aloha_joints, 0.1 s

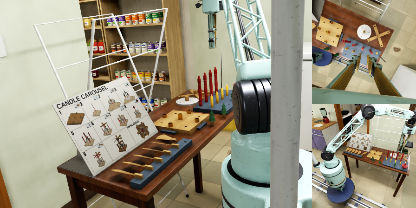R joints 72 44 60 2 78 -74, 338 -891 328, 3 3 -100, 3 -100 -3, 27. Torso joints 25. Base. Camera -14 801 579, 37 -87 -31, -93 -36 -11
[1.252, 0.764, 1.040, 0.041, 1.359, -1.286, 0.15, 0.025, 0.000, 0.000, 0.000]

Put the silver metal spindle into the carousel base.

[1.283, 0.857, 0.865, 0.036, 1.429, -1.315, 0.15, 0.025, 0.000, 0.000, 0.000]
